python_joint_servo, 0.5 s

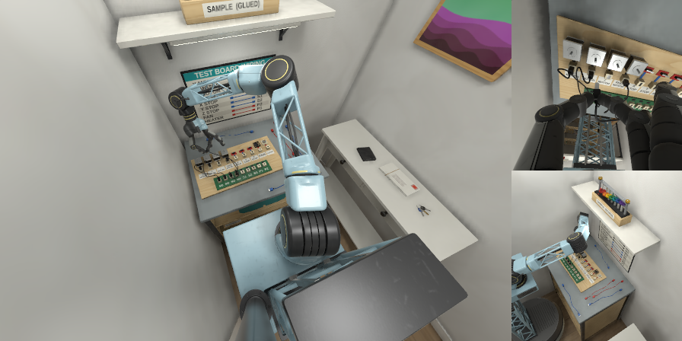R joints 20 69 67 87 128 -85 -48, 680 212 161, -35 -9 -93, 24 -97 0, 5, tips 0 -17 175, 30 107 171, 0 11 177, -30 95 176. Torso joints 612. Base. Camera 5 178 899, 50 -20 -84, -37 -93 0
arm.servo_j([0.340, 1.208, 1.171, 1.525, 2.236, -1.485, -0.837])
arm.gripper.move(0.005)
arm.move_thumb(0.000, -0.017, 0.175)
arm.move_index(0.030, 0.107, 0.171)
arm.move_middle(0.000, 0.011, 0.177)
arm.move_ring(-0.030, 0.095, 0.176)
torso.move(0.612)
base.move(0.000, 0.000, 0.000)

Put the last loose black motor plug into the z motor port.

arm.servo_j([0.341, 1.308, 1.119, 1.387, 2.386, -1.636, -0.800])
arm.gripper.move(0.000)
arm.move_thumb(0.000, -0.010, 0.172)
arm.move_middle(0.000, 0.000, 0.172)
arm.move_ring(-0.030, 0.094, 0.176)
